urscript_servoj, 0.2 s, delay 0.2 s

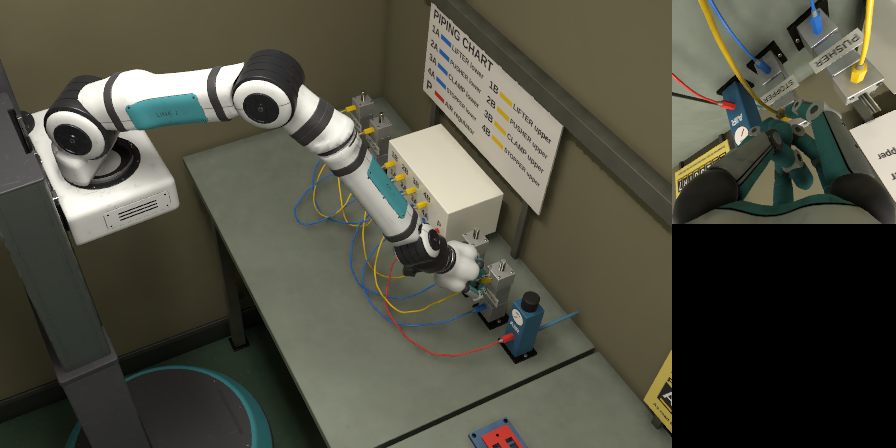R joints 41 65 81 -88 -24 58, 676 -403 154, 66 -4 -75, 75 -5 66, 24, tips 0 32 89, 15 -5 147, -3 -11 124, 9 -14 107, -16 -5 146. Torso joints 940. Base. Camera -77 -1137 1398, 34 60 -73, 87 -49 0
servoj([0.7162, 1.1415, 1.4056, -1.5363, -0.4102, 1.0167])
rq_move(216)
set_thumb([0.000, 0.032, 0.089])
set_index([0.015, -0.005, 0.147])
set_middle([-0.003, -0.011, 0.124])
set_ring([0.009, -0.014, 0.107])
set_little([-0.016, -0.005, 0.146])
set_torso([0.940])
set_base([0.000, 0.000, 0.0000])

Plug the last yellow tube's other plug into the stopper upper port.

servoj([0.7397, 1.1584, 1.4486, -1.3139, -0.4717, 0.7731])
rq_move(206)
set_thumb([0.000, 0.028, 0.100])
set_index([0.016, -0.005, 0.146])
set_middle([-0.012, -0.016, 0.111])
set_ring([0.012, -0.016, 0.094])
set_base([0.000, 0.000, -0.0003])
